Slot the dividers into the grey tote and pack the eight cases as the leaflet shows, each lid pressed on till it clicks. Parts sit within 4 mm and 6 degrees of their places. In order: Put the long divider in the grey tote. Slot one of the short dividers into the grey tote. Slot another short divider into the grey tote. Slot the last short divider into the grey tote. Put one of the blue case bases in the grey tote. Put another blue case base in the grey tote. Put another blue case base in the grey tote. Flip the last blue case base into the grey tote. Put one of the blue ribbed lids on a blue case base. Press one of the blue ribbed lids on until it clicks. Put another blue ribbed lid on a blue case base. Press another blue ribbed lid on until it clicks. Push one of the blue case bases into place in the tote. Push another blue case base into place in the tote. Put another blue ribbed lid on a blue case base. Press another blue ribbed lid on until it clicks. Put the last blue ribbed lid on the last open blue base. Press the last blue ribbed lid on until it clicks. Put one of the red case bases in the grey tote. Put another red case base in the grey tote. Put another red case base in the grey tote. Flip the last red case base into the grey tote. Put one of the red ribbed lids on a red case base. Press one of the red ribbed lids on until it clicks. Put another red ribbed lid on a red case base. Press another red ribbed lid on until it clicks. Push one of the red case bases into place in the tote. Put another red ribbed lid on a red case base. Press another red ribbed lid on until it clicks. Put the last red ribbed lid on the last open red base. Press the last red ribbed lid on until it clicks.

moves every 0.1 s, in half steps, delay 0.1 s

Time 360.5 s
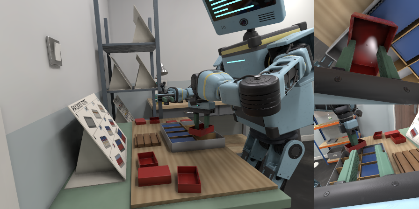C509 R517537515513500401401500487031e576535608 L547563452500600499439501579040e567517378

L506502582500536500500
L507500584500534500500
L505498585502534499500
L505500585503534500500
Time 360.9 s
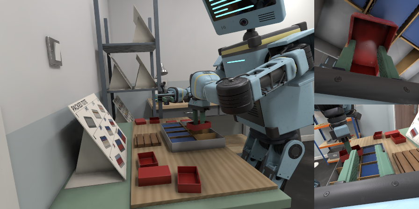C509 R517537515513500401401500487031e576535608 L549563471500600499462501592040e558518395

L506502582501534502500
L507508577500532500500
L505514565500528500500
L504526539500516500500
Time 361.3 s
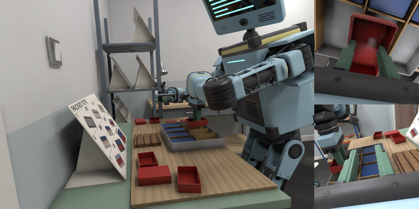C509 R517537515513500401401500487031e576535608 L550565486500600499483501599040e553518407

L502534513
L500538500
L497538500
L497530500
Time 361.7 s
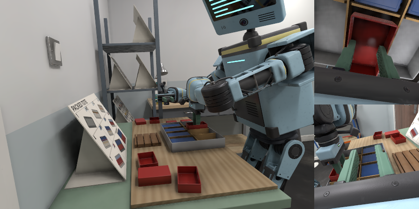C509 R517537515513500401401500487031e576535608 L550572489500600499487501599040e553521412

L499520498
L502510499
L502506499
hold
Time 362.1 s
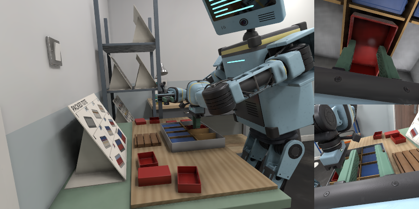C509 R517537515513500401401500487031e576535608 L550576489500600499487501599040e554523412

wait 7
L500502500
L500502503
L500502503
L498502501
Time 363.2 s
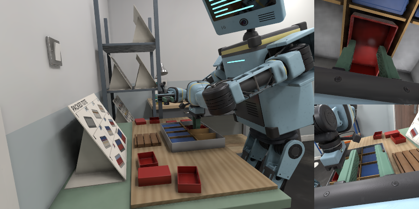C509 R517537515513500401401500487031e576535608 L550577489500600499487501599040e554523412

L498504501
L498506501
L500506500
L500504500
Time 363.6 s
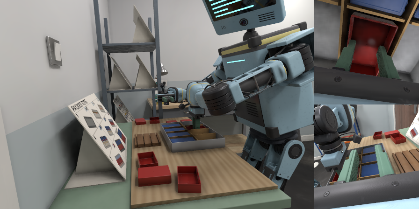C509 R517537515513500401401500487031e576535608 L550577489500600499487501599040e554524412

L500502500
L500502500
hold
hold
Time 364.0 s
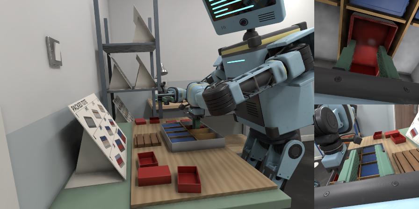C509 R517537515513500401401500487031e576535608 L550578489500600499487501599040e555524412

hold
L500500500500500500490
hold
hold
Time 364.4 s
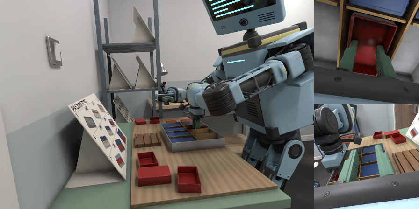C509 R517537515513500401401500487031e576535608 L550578489500600499487501599030e555524412

hold
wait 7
L500490500
L500478500
L500464500
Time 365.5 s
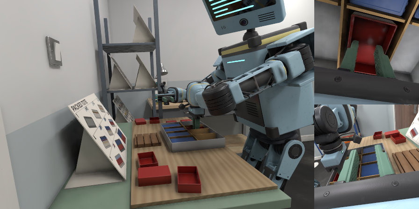C509 R517537515513500401401500487031e576535608 L550577489500600499487501599030e554524412

L499454498
L493452480500494500500
L488462457500486500500
L482480431500476500500
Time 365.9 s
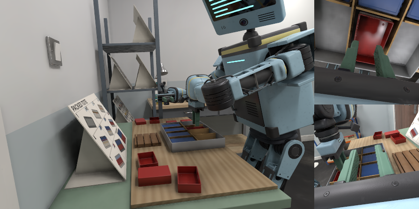C509 R517537515513500401401500487031e576535608 L548566485500600499482501598030e553518408

L479494414500470500500
L476500406500468500500
L478502405500466500500
L478504405500466500500
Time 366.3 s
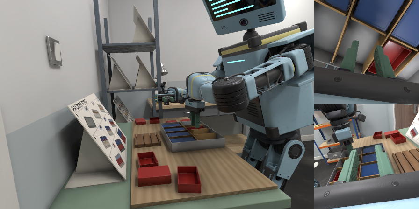C509 R517537515513500401401500487031e576535608 L544566467500600500462500593030e557517394

L478504402500466500500
L477500403500466500500
L477498403500466500500
L477500403499468498500
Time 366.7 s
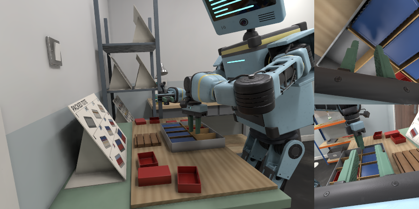C509 R517537515513500401401500487031e576535608 L538566444500600500437500578030e570515373

L478502402499468498500
L477502403500466500500
L472500404500466500500
L471502405500466500500
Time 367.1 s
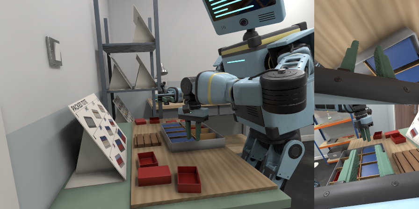C509 R517537515513500401401500487031e576535608 L533566425500600500421500562030e578513364

L473502406498466501500
L475504404498468501500
L474504407500468500500
L473502406500466500500
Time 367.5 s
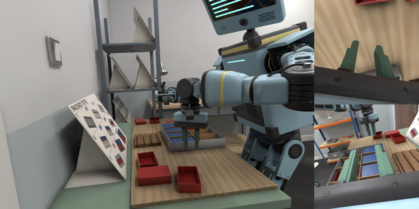C509 R517537515513500401401500487031e576535608 L527567404500600500408500540030e587510357

L473504406500466500500
L474508407500468500500
L476512413498470501500
L486526443498480501500
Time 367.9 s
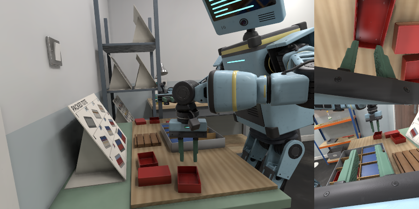C509 R517537515513500401401500487031e576535608 L521568383501600501401500516030e592509354

L494538475
L498542494498498501500
L500538500
L501528502500500500500
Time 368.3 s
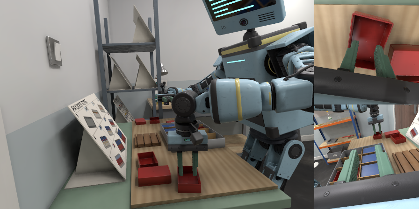C509 R517537515513500401401500487031e576535608 L520576378500600500400500509030e593511354

L500518500
hold
L500502500
hold
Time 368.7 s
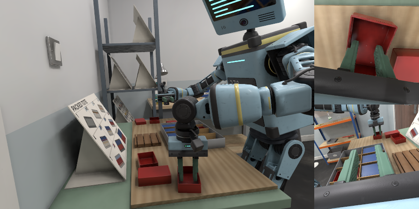C509 R517537515513500401401500487031e576535608 L520579378500600500400500509030e593513354

hold
L500500500500500500515
hold
hold
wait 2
